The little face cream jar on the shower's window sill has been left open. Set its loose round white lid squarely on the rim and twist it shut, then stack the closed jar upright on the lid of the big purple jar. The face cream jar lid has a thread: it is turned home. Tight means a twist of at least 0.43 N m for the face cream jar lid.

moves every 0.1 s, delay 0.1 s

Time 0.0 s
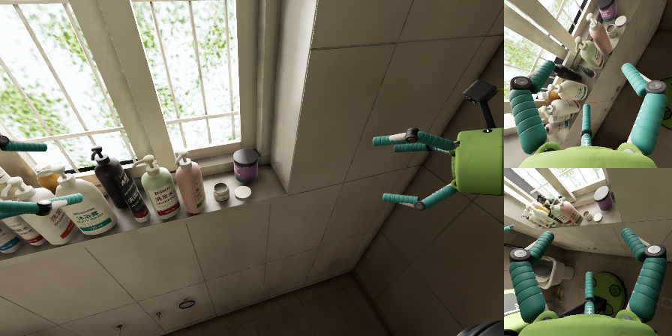C541 R553560318434548558567504574102e615589251 L421562308529557577591509460102e371573221

hold
Re498503504
Re495508510
Re492512516
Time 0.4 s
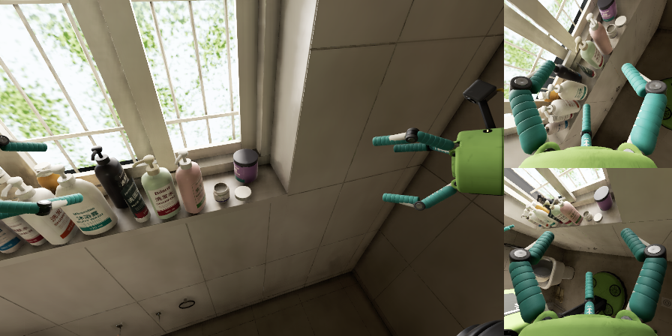C541 R553560318434548558567504574102e615589251 L421562308529557577591509460102e371573221

Re490514520
Re489514522
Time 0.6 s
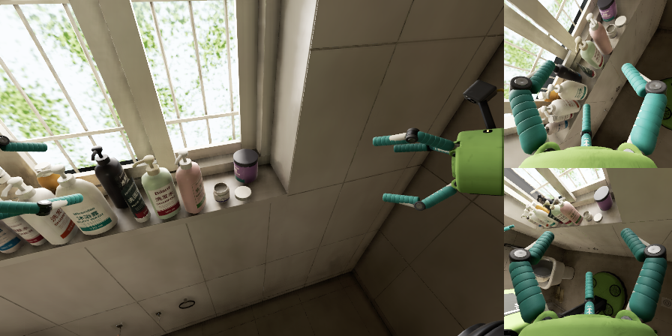C541 R553561318434548558567504574102e614591254 L421562308529557577591509460102e371573221

Re488514522
Re487513523
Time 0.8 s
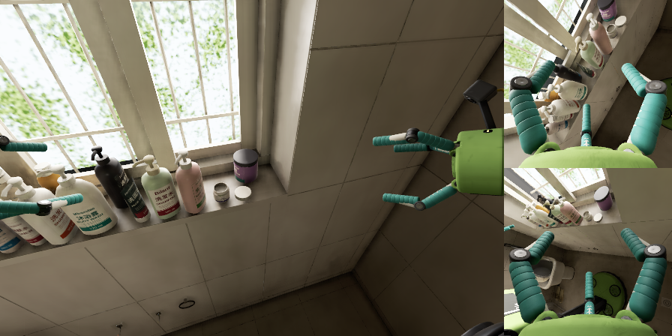C541 R553560318434548558567504574102e612594257 L421562308528557577591509460102e371573221

R498501501500500500484e488511521 L502502500499501498486
R491506506499500500500e491507515 L510510499494504494500
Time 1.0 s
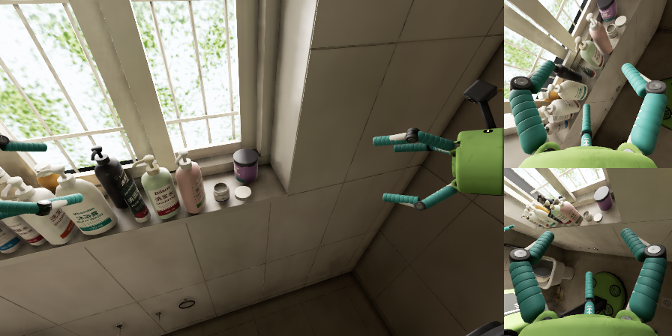C541 R553560318434548558567504574101e609597263 L421562308528557577591509460102e371573221

R482512511497500500500 L518518499489507489500
R474518516496500500500 L524524498486510485500
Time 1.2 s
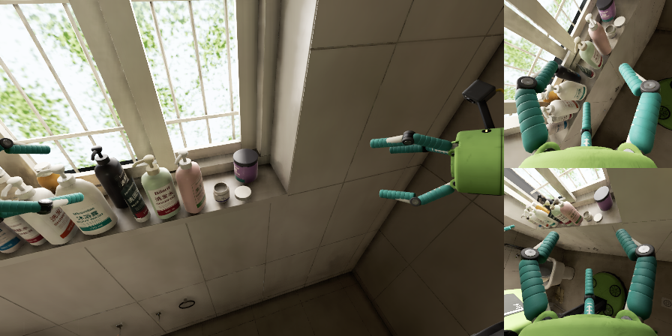C541 R553561319434548557567504574086e608598264 L422563308530557576591507459090e371574221

R469522519495500499500 L525525498485511484500
R465526521495500499500 L526524496485511483500
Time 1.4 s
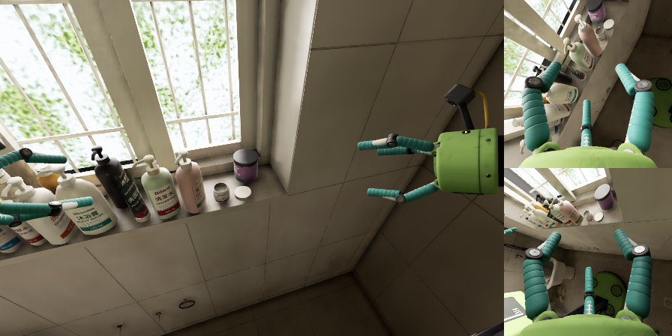C541 R548564322434550556567506574086e608597265 L427568307541561568588493452088e372577224

R462527523494500500500 L526521495485511484500
R460528524494500500500 L527518494485511483500
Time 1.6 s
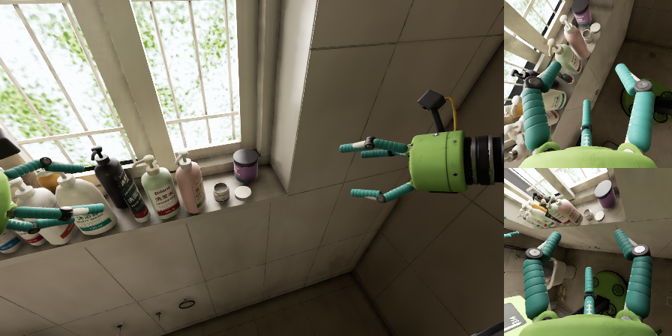C541 R543567324434552555567508574086e609596266 L430571307549562561585484449088e372579225

R459528525494500500500 L527516493485512484500
R459528526494500500500 L528515492485512483500
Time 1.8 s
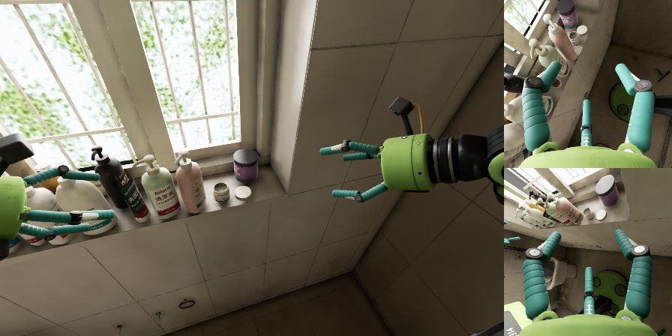C541 R535573330434554552567511573086e611591269 L435575306561562550577468445088e374583229

R460529525494500500500e504469525 L527514492486512484500
R461528525494500500500e495479531 L526511491486511483500
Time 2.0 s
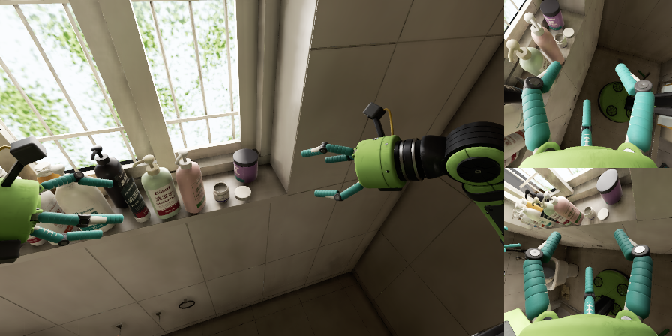C541 R530577333434556551567513573086e611588271 L439577305567560543572460444088e375584230

R462528525494501500500e484496536 L525507491487511484500
R462527526494501500500 L524505490487512483500
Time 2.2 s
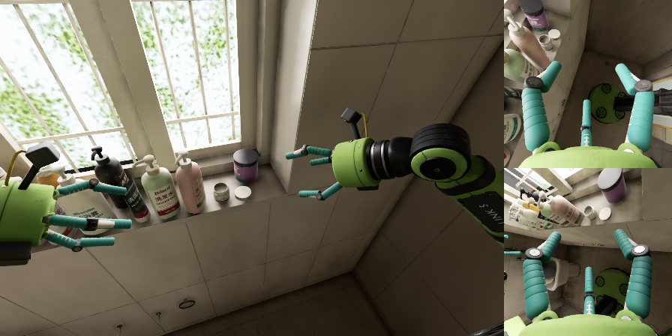C541 R523582337434558548567515573086e611583275 L443579303575557533564448443088e377587232

R460528526493501500500 L524505491487512483500
R459528526493500500500 L524503491487512483500
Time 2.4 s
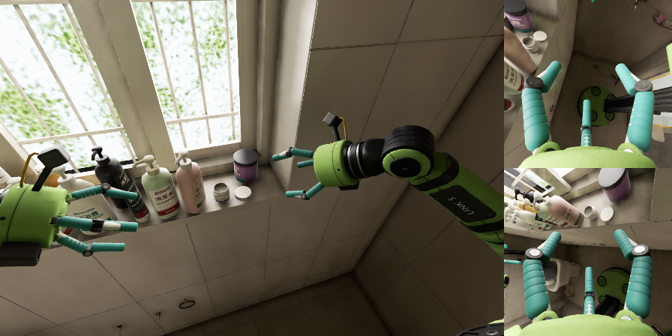C541 R517586341435560547568518572086e608584282 L447580302582551524555439443088e379590234

R459528526493500500500 L523501491487512482500
R459528526493500500500 L522499490487512482500
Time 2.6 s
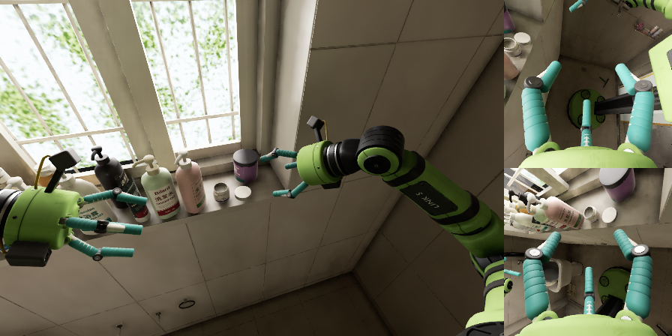C541 R511591346435562544568521571086e601589289 L451580300589544515544429445088e381593236

R459528526493500500500 L520498490487512482500
R459529526493500500500 L520497490488512482500
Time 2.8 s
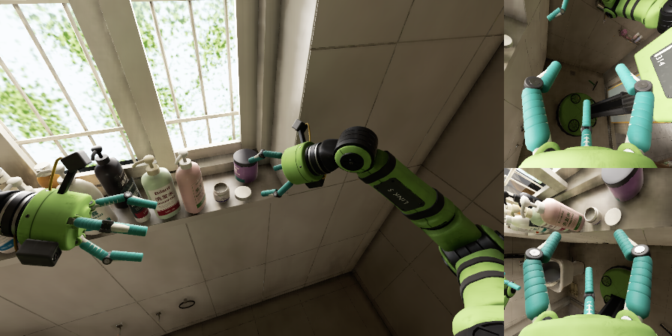C541 R504596350435563541567524570086e593593294 L455580298593535505533421448088e384596238

R460528527493500499500 L519495491488512482500
R462528526493500499500 L517494492488512482500
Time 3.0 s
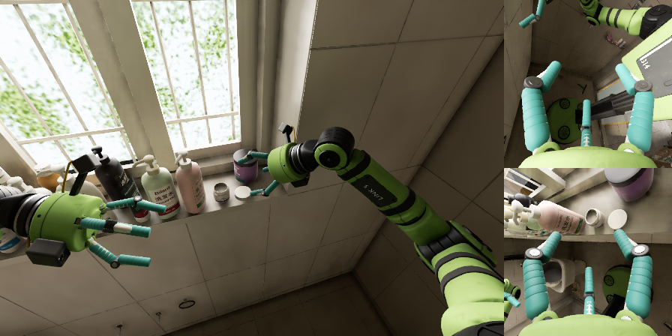C541 R497600354435565539567527569086e586596298 L458580297597526496521415452088e386600240

R464526525493500500500 L515493493488511482500
R467524523493501500500 L514492494488511482500
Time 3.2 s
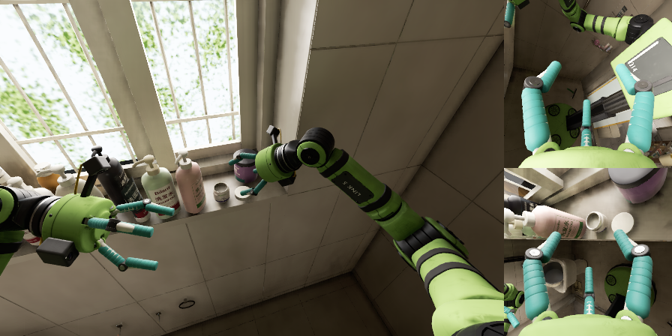C541 R491605359435567536567529568086e579598301 L461579295598515488509410457088e390603242

R470521521494501500500 L513491494488511481500
R473518519495501500500 L512491496488511481500
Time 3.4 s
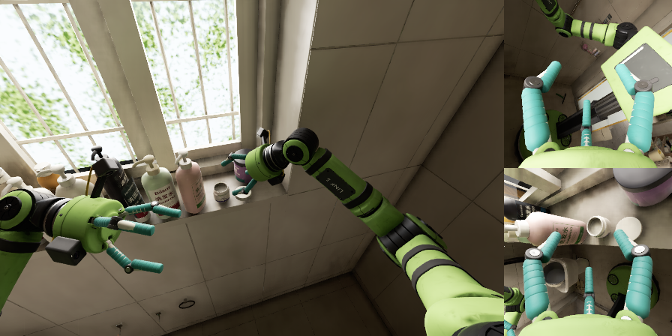C541 R485609363435569533567532567086e572599304 L464578294598504481497407463088e393605243

R478516516496500500500 L510492497489510482500
R486510510 L506494499493507487500
